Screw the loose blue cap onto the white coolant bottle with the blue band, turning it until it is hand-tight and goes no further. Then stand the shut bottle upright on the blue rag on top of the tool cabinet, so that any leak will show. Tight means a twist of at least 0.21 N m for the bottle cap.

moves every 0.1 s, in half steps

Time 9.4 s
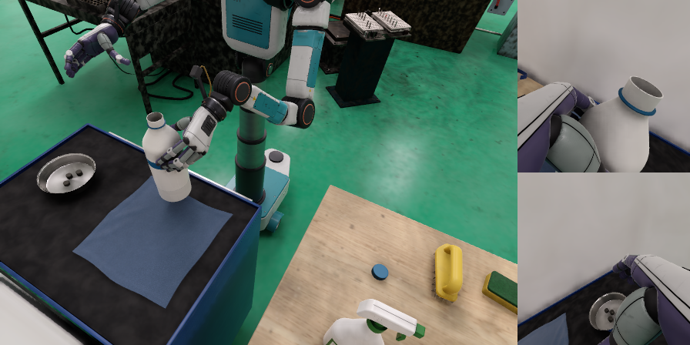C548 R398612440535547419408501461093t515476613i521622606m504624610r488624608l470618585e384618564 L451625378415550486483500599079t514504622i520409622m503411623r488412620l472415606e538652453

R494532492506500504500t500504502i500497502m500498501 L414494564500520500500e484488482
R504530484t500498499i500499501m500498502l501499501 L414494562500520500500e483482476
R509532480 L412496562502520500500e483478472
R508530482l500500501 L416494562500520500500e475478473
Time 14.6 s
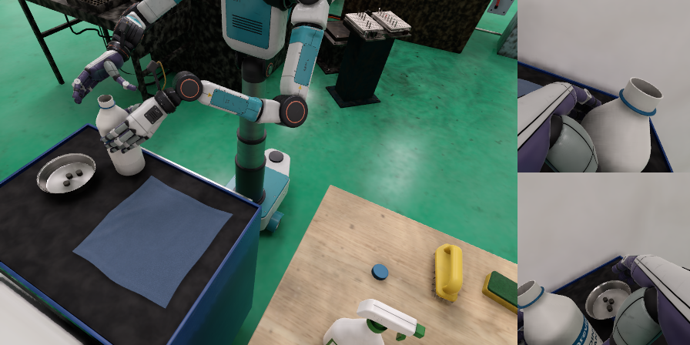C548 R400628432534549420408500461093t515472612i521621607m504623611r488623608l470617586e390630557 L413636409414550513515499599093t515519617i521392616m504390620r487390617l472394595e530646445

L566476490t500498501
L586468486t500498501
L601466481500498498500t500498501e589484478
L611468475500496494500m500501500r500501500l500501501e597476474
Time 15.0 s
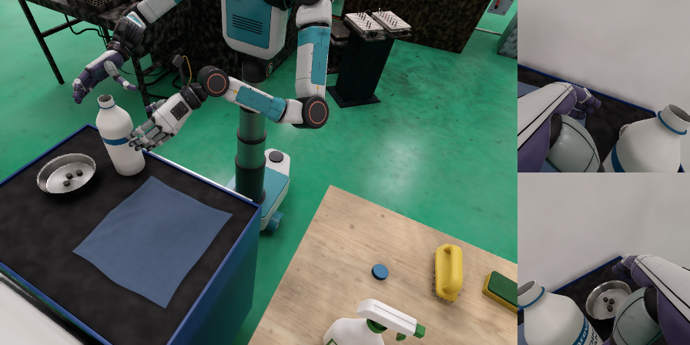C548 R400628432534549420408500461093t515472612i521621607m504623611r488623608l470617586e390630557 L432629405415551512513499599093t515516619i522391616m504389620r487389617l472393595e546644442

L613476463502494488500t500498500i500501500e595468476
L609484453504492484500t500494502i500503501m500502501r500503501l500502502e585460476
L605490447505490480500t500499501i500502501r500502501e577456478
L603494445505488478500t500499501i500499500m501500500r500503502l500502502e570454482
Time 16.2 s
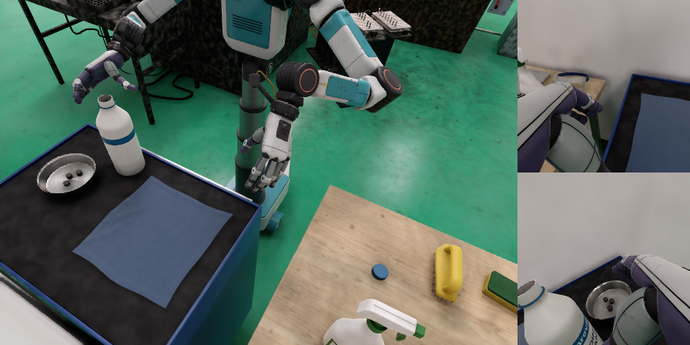C548 R400628432534549420408500461093t515472612i521621607m504623611r488623608l470617586e390630557 L500628369445583496483493598093t515506623i521398620m504395622r488397619l472400599e589617435

L607514461497484476500t500493501i500503501m500503501l500501501
L607518465495484478500t500498500i500502501m500500501r500502500l500499499
L609520469493484478500t500498500i500503501m500504501l500501500e551456523
L609522473493484478500t500500499m500502500l500502501
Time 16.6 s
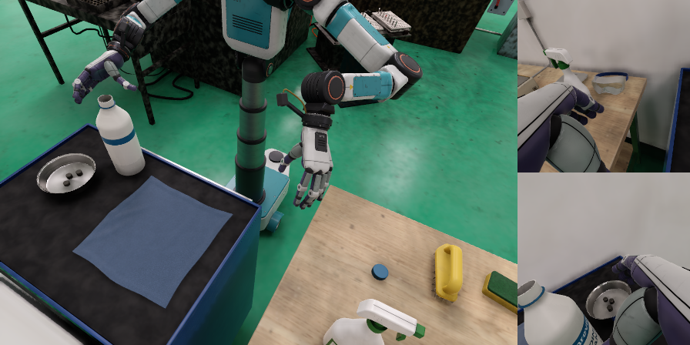C548 R400628432534549420408500461093t515472612i521621607m504623611r488623608l470617586e390630557 L528633360463592486469503595092t515505623i521400620m504397623r488399619l472400599e601608440

L609526475493484478500t500492501i500505501m500504500r500501500
L611528479491484478500t500500499i500501501m500501500r500501500l500498499
L609528481489484476500t500501500m500503500l500499500
L607528481489482476500t500497500i499500500m500501500r500501500l500502501
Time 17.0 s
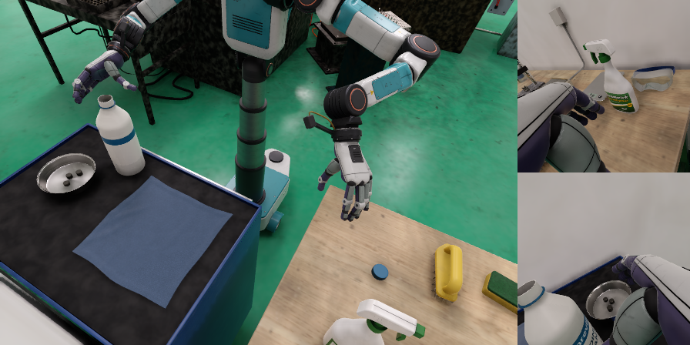C548 R400628432534549420408500461093t515472612i521621607m504623611r488623608l470617586e390630557 L553639354482595475459516590087t515503622i521402621m504400623r488400619l472400599e610598446

L607530481489482478500t500501500i500499500m500499500l500501501
L607530481489484478500t500500499i500501501m500502500r500502500l500499500
L605534477493486480500t500499500m500501500l500501500
L601540473496486482500t500501500i500499500m500499500r499500500
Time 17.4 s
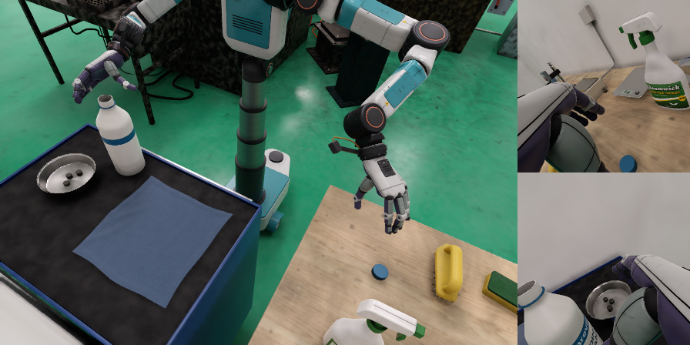C548 R400628432534549420408500461093t515472612i521621607m504623611r488623608l470617586e390630557 L577647349501595468452529583085t515501622i521403621m504401623r488402620l472402600e614591450

L585560466508488486500t500499500i500502501m500502500r500502500l500502501
L561584458522492495500t500498500i500502500m500501500r500503500l500503502e464582481
L537596455530496503500t500489500i500506501m500503500l500504502e445588467
L517594456534498509500t500499500i500501501m500501500r500501500l500495497e429578456
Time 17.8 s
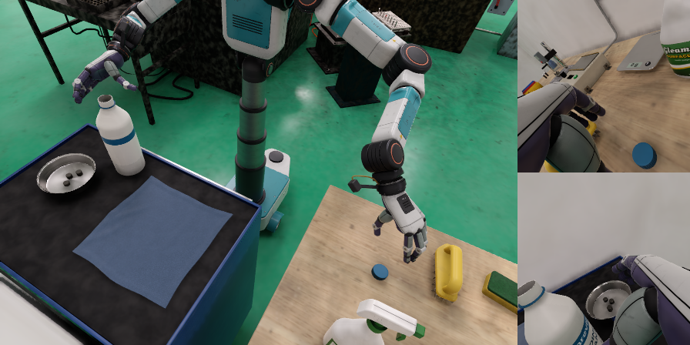C548 R400628432534550420408500461093t515472612i521621607m504623611r488623608l470617586e390630557 L590666340504599485449515585076t515496622i521407622m504402623r487405620l472405602e607605446

L505578464530500509500t500500499i500502501m500504500r500501500l500496498
L501556474522502507500t500503500m500504500r500501500l500502501
L498532486512500504500t500501500i500501500m500504500l500504502
Ll500504502
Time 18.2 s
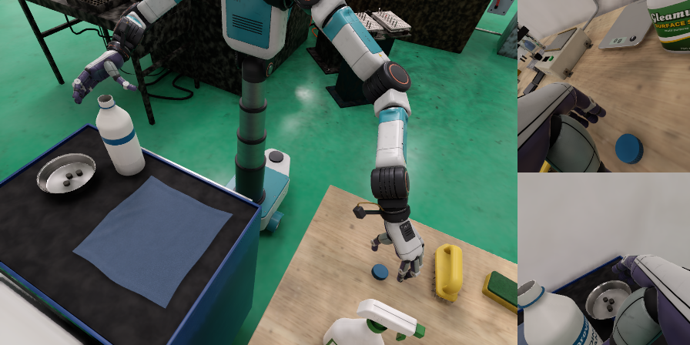C548 R400628432534550420408500461093t515472612i521621607m504623611r488623608l470617586e390630557 L591676336500600499448500586077t515498622i521407622m504406623r488406620l472404601e595614438

L498500500l500502501
Ll500502501
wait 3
L498500500
hold
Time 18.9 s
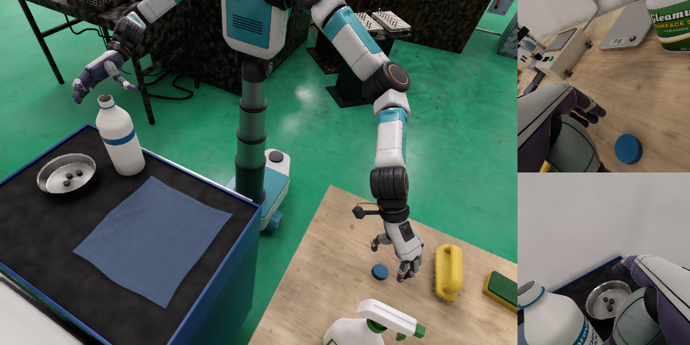C548 R400628432534549420408500461093t515472612i521621607m504623611r488623608l470617586e390630557 L591676336500600499448501586076t515498622i521407622m504407623r488406619l472407603e594614438

hold
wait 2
Lt500502500i501498500m500499500r500503500
Lt500506500i501494498m501495500r500521498l501509503
Lt500509500i502491498m501491500r501542488l504532502
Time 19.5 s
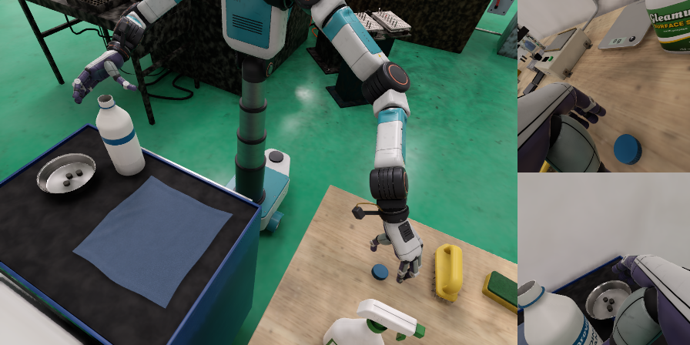C548 R400628432534549420408500461093t515472612i521621607m504623611r488623608l470617586e390630557 L590677336500600499448500586080t515500622i522405622m504405623r487413620l472409603e594614438

Lt500510500i502491498m502490500r503550471l508551486
Lr503539466l508547469
Ll507527470
Lr501506489
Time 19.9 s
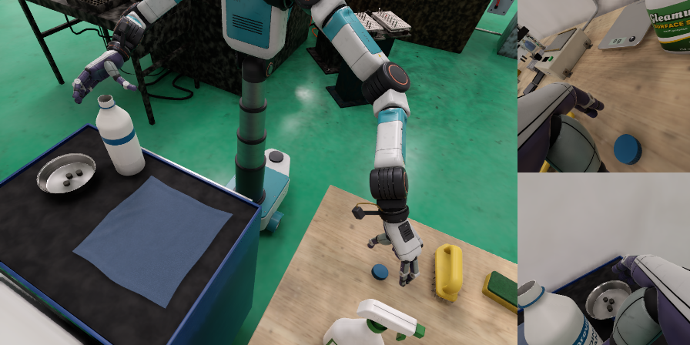C548 R400628432534549420408500461093t515472612i521621607m504623611r488623608l470617586e390630557 L590676336500600499448501586093t515510622i524397619m506396623r490464589l480463585e594614438

Lm500499500r500502497l502501493
R502502496t500500502i500498501m500499501r500498501l501499501 L500504500t500497500i500502501m500502500r501502494l501501495
R511510478t500503502 L496518498502502500500t500494500i500505502m500505500
R519516460t500499500i500499501 L494528496t500491500i500508503m500509500
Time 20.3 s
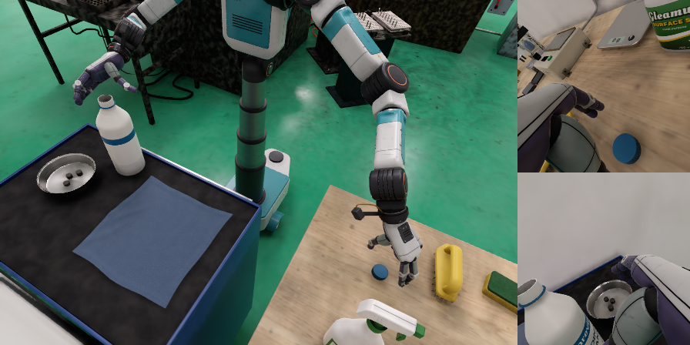C548 R401629430534549420408500461093t515473613i521620608m504622612r488622608l471616586e391631555 L590678336500600500449500586093t515507622i524399620m506398623r491469580l482467571e593615437

R526522443t500501501i500497502m500497502r500497502l501498502 L496532494t500490500i500510503m500510500
R530524437t500504502i500496503m500496503r500496503l501497503 L500530498500500498500t500490500i500510503m500511500
R529524443t500505503i500499500m500499500 L500526502t500489500i500510502m500511500
R525520451t500505503i500497501m500498500r500497503l500497503 L502522502t500496500i500502500m500501500
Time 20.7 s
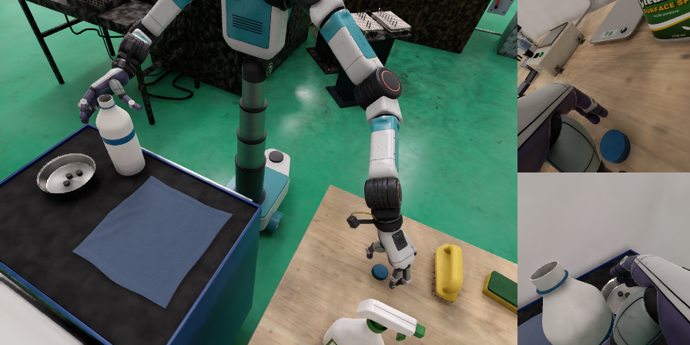C548 R407635417534550420408500461093t515476615i521617610m504619614r488618611l472614589e397639541 L590685335500600500449500586069t515495622i524411623m506411623r492469579l482468571e589618436

R521516461502502500500t500497499i500499501m500498501r500500501e517514456 L502520502t500503500i500498500m500500499
R517512470t500501500i500498503m500497503r500499501l500499501 L498514500t500502500i500501500m500502500
R508504484 L500508500t500498500i500503500m500505500
Rt500508503i500497501m500498500 Lt500495499i500505500
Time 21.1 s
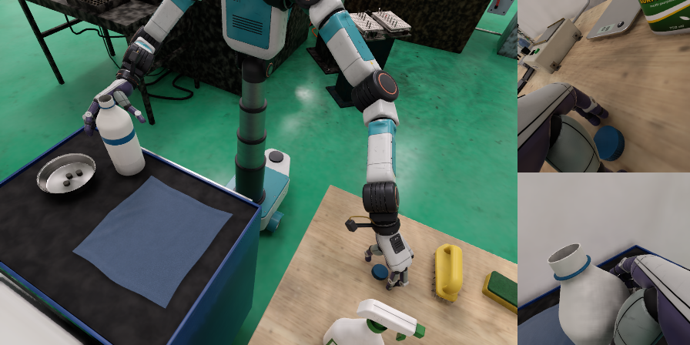C548 R410637410533550420408501462093t515478616i521616612m504616616r488617613l471612591e400642534 L590688335500600500449500586068t515495622i524412623m506413623r492469579l482468571e588619436

Rt500500499i500499500m500501500 Lt500494499i500502500
Rt500500499i500495503m500498502r500497502l500498502 Lt501485499i500506501m500507499r500501496l501500497
Rt500502501i500493505m500494504r500493504l500495504 Lt501477497i499511500m500512498l502501496
R500500502t500506504i500490506m500490506r500490506l500492506 Lt500503501i500501500m500501500r499500500l500500501
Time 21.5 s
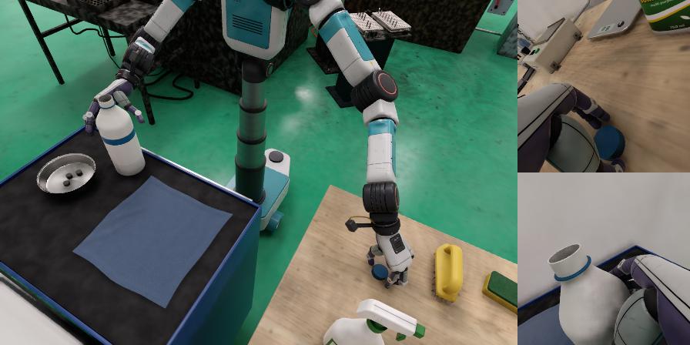C548 R410637410533550420408501462093t515481617i521610615m504614618r488614615l472610593e400642534 L590688335500600500449500586044t516479621i523420624m506421622r492469576l482468568e588620436

Rt500509506i500490505m500489505r500489505l500491506 Lt499508501i500500499m500500501
Rt500509504i500490504m500489503r500489503l500491506 Lt499507501i501501500m500502501r500499502
Ri500490503m500489501r500489501l500492505 Lt500496500i500508500m500508500
Rt500506500i500501500m500489500r499490500l501494503 Lt500491500i500510500m500510500
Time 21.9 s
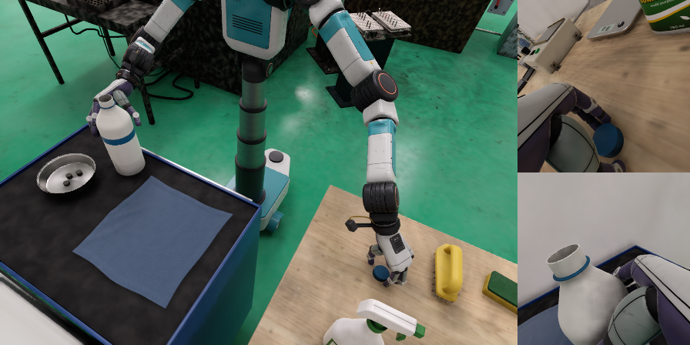C548 R410637410533550420407501462093t515491622i521599621m504599623r488599620l471598600e400642534 L590688335500600500449500586045t515484622i524423623m506425623r491469578l482468570e588619436

Rt500507500m500490500r499490500l501494503 Lt500489500m500505500
Rt500507500m500495500r500491500l500494503 Li500506500m500505500
Rt500508500m500501500r500496500l500493503 Lt500493498i500506499m500505498r500501498l501500499
Rt500502500i500498500m500499500r500502500l500499500 Lt502482494i499512498m500512496r500501496l501500497
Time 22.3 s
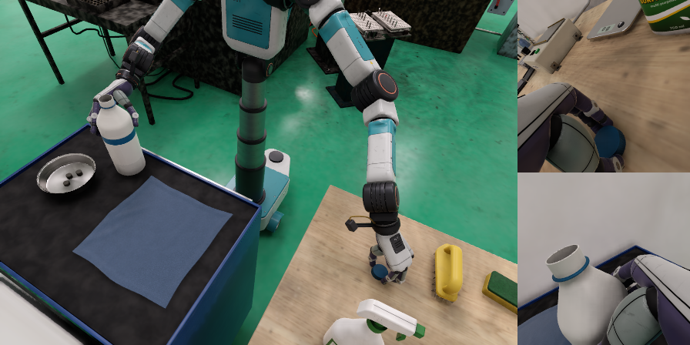C548 R410637410533550420408500462085t515497622i521602620m504594623r487591620l472590604e400642534 L590688335500600500449500586034t515479623i524430623m506429623r492469578l482468570e588619436

Rt501514501i500492502m500495500r500501500l500502499 Lt503473490i498515496m499515494l502501496
Rt501526500i500486503m500490500r500497500 Lt502479493i498510497m499511496r500501496l502501496
Rt502533498i500485503m500488499r501495500 Lt501483495i499508498m500509497r500501496l502500496
Rr501494500 Li499509498r500501496l501501496
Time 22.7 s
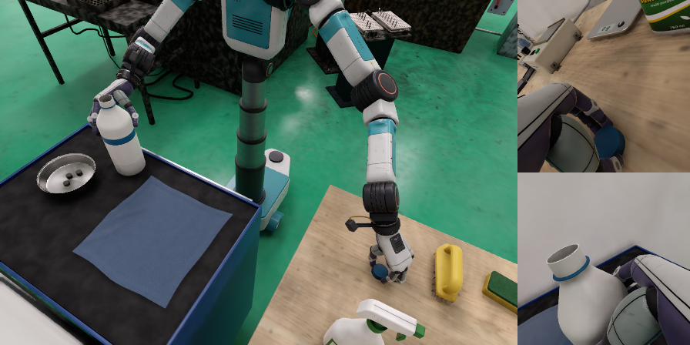C548 R410637411533550420408501462080t515500622i521597621m504593623r487591619l472592603e400642534 L590688335500600500449500586032t515478622i523432623m506431623r492470574l483469565e588619436

Lt501481494i499510498m500510496r500501496l501501496
Rm500489500r500497500 Lr500501496l501501496
Rr500498500 Lr500501496
Rt501532498 Lt502480494r500501496l500500498
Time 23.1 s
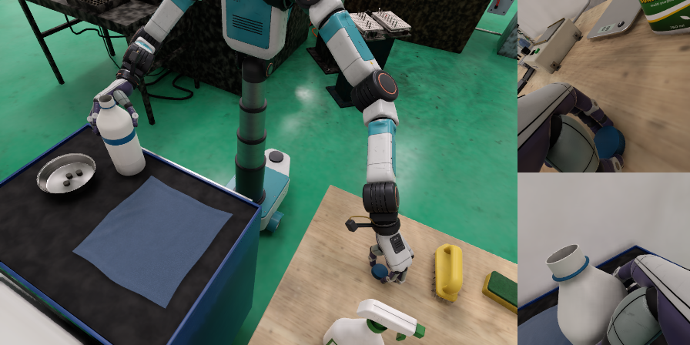C548 R410637411533550420408500462080t515500622i521597621m504593623r487591619l472592603e401642534 L590688335500600500449500586032t515478621i524432623m506431622r492471569l484470560e588620436

Lr500501496
hold
Lr500500497l500499499
R498500500
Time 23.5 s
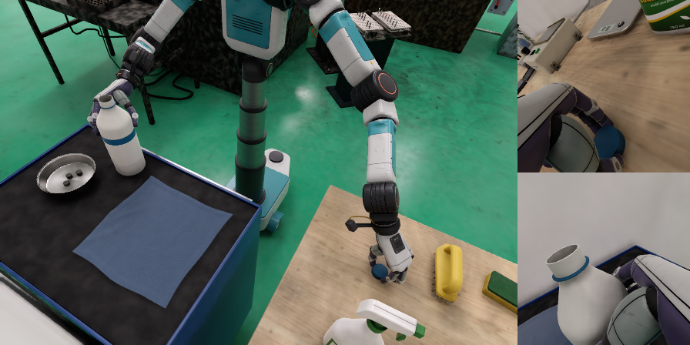C548 R410637411533550420408501462080t515500623i521597621m504593623r487591619l472592603e401642534 L590688335500600500449500586032t515478621i524432623m506431622r492472566l483470558e588620436

hold
Lr500499498
R500500500
L500498500
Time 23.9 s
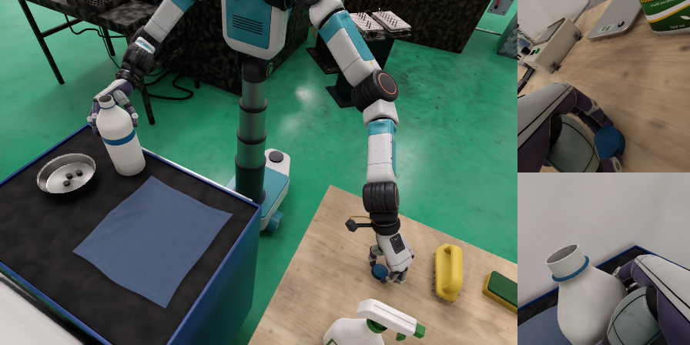C548 R410637410533550420408501462080t515500623i521597621m504593623r487591619l472592603e400642534 L590688335500600500449500586032t515478621i524432623m506431622r492471565l483469557e588620436

L498480500
L494454502
L490428504
L488410508500500502500
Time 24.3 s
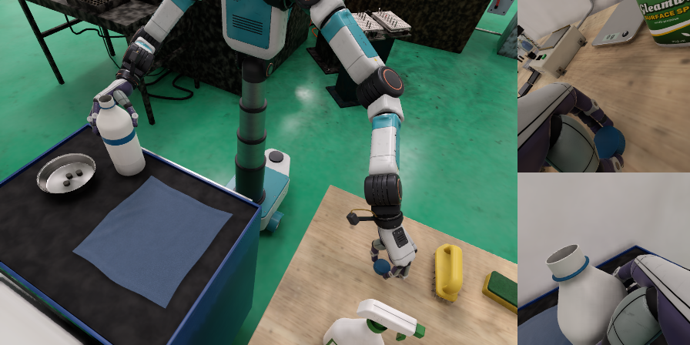C548 R410637410533550420408500462080t515500623i521597621m504593623r487591619l472592603e401642534 L588679335501600500449500586032t515478621i524432623m506431622r492471565l483469557e592616437

L476402511t502478493i499511497m500511496r499500498l501500500
L461402519498502502500t502475492i498513497m499513496e538456511
L443412527494502504500t502472490i498514497m499514495
L429426532490500506500m499515495
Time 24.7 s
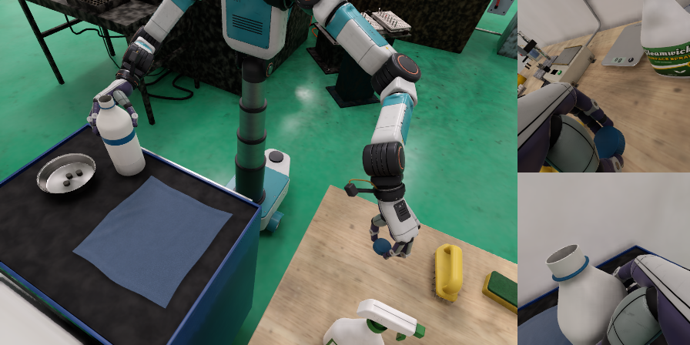C548 R410637410533550420408501462080t515500623i521597621m504593623r487591619l472592603e401642534 L580658339499600497450502586032t515478621i524432623m506431622r492471564l483469556e600608439

L419438536488500506500
L415442538488502504500
L413446540488502506500t502474492m500514495
L411446538488500506500t502476492i498513497m500513495
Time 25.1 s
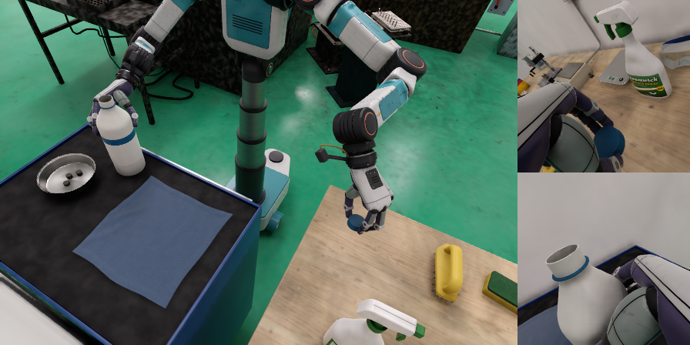C548 R410637410533550420408500462080t515500623i521597621m504593623r487591619l472592603e401642534 L562645347495599486450509586032t515478621i524432623m506431623r492471564l483469556e603606441

L411448538488500506500t502477492i498512497
L409448538488502506500t502478493m500512496
L411446538488502506500t502479493i499511497
L411444538488500506500t502478493e463516475
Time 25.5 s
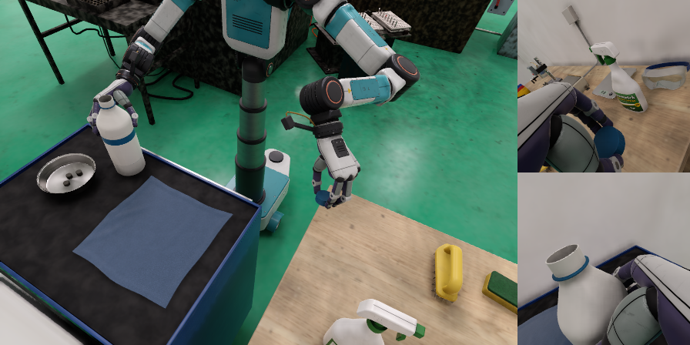C548 R410637410533550420408500462080t515500623i521597621m504593623r487591619l472592603e401642534 L542633355491597477450516585032t515478621i523432623m506431623r492471564l483469556e597609438

L413444536486500504500
Rt500532497i500488502 L413446536486500504500t502476492i498513497m500513495
L411448538490502504500
L411450540492502504500t502478494i499511498m500512496
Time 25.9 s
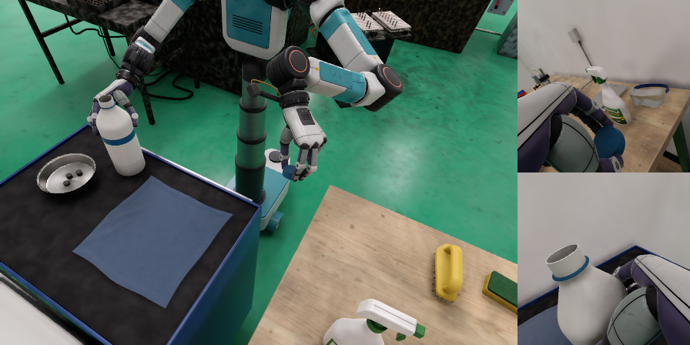C548 R410637410533550420408500462080t515500623i521597621m504593623r487591619l472592603e401642534 L522621363488594467450523583032t515478621i523432623m506431623r492471564l483469556e585614431

L409454540494500502500t501482495i499509498m499509497e421508462
L409460538496500502500e417498462
L419468532498502502500t501483495i499508498e447454459
L435478526t502481494i499510498m500510496e483408458
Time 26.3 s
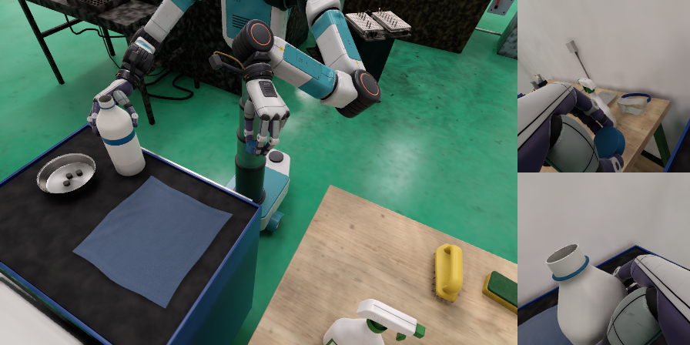C548 R410638410533550420408501462080t515500622i521597621m504593623r487591619l472592603e401642534 L502612371487592464450525583032t515478621i524432623m506431623r492471564l483469556e569611422

L451482523502500500500t502476492i498512497m500513495e491396464
L451484525504500500500t503472490i498515496m500515494e479402469
Rm500488499r500496501 L433482530506502498500e455396471
L413476536508502498500e429394474
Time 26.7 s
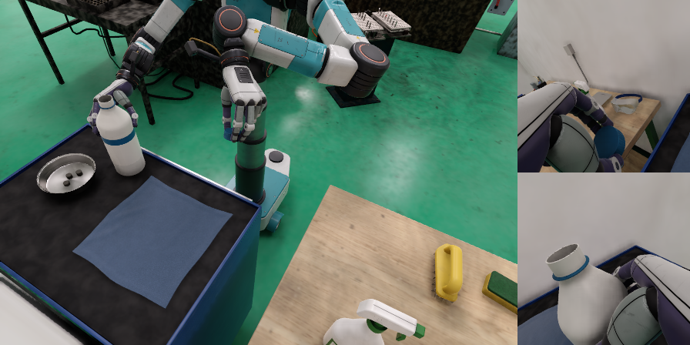C548 R410638410533550420408500462080t515500622i521597621m504594623r487592619l472592603e400642534 L489608377488593465450525583032t515478621i524432622m506431622r492471564l483469556e563588414

L403476537512502496500e408406482
Rr500494500 L401482539514502494500e398424493
L399488539516502494500e398434501
L397490537518502494500t502473491i498513497m499514495e396436511
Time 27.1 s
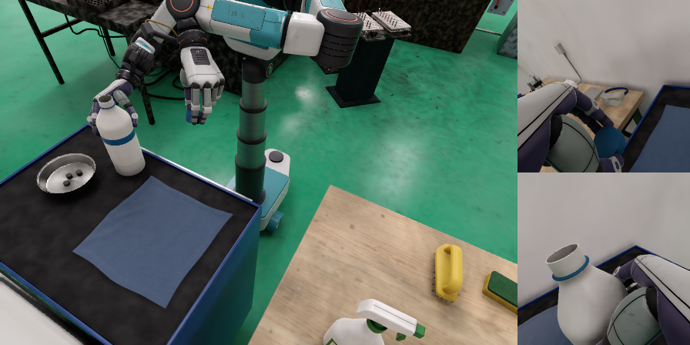C548 R410637410533550420408500462080t515500622i521597621m504593623r487591620l472592603e400642534 L467605386491596475452518586032t515478621i524432622m506431622r492471564l483469556e541570412

Ri500489502r501496500 L399488539518502494500e397434521
L403490541518502494500e401436531
L403490541518502494500t503475492m500513495e397436543
L401492541518500494500e397446553
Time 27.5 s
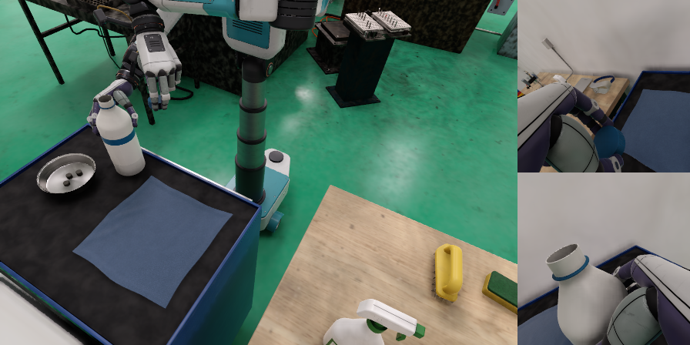C548 R410638410533550420408500462080t515500622i521597621m504593623r488591619l472592603e401642534 L445603396496599489453508588032t515478621i524432623m505431622r492471564l483469556e517555420

L399492541516500494500e394466559
L399494539514502496500t502475492
L405508536510502498500i498513497
L413524532506502498500
